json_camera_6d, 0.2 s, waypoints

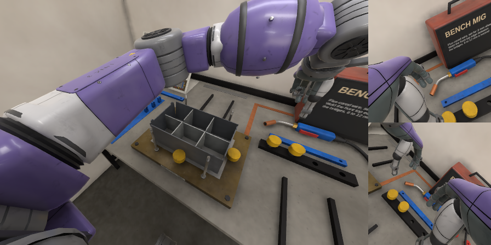R 415 38 212, 0 70 71, 25 -69 68, 63, tips 15 7 124, 23 86 126, 6 86 125, -10 40 66. L 337 -47 355, 17 76 62, -52 60 -60, 65, tips 15 -7 124, 24 -87 125, 6 -87 125, -10 -41 66. Base. Camera 433, 0 -70 -71
{"right": {"position": [0.415, 0.038, 0.212], "rotation": [-0.969, -0.175, 0.173, 0.246, -0.688, 0.683], "gripper": 0.063, "thumb": [0.015, 0.007, 0.124], "index": [0.023, 0.086, 0.126], "middle": [0.006, 0.086, 0.125], "ring": [-0.010, 0.040, 0.066]}, "left": {"position": [0.337, -0.047, 0.355], "rotation": [0.836, 0.223, -0.502, -0.522, 0.605, -0.601], "gripper": 0.065, "thumb": [0.015, -0.007, 0.124], "index": [0.024, -0.087, 0.125], "middle": [0.006, -0.087, 0.125], "ring": [-0.010, -0.041, 0.066]}, "base": [0.000, 0.000, 0.000]}

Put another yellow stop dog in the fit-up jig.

{"right": {"position": [0.415, 0.039, 0.213], "rotation": [-0.972, -0.162, 0.170, 0.235, -0.690, 0.684], "gripper": 0.063, "thumb": [0.015, 0.007, 0.124], "index": [0.023, 0.086, 0.126], "middle": [0.007, 0.086, 0.125], "ring": [-0.010, 0.040, 0.066]}, "left": {"position": [0.337, -0.005, 0.398], "rotation": [0.836, 0.228, -0.499, -0.523, 0.603, -0.602], "gripper": 0.065, "thumb": [0.015, -0.007, 0.124], "index": [0.024, -0.087, 0.125], "middle": [0.006, -0.087, 0.125], "ring": [-0.010, -0.040, 0.066]}, "base": [0.001, 0.000, 0.000]}
